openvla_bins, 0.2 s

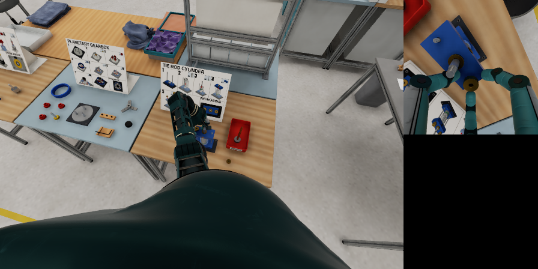R -27 -31 897, 0 49 87, -99 15 -8, 41, tips 0 -29 152, 25 14 152, -25 14 153. Base. Camera 1720, 0 -50 -87

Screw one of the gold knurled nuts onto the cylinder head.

128 128 128 128 127 126 72 128 128 128 128 128 128 128 128 128 128 128 128
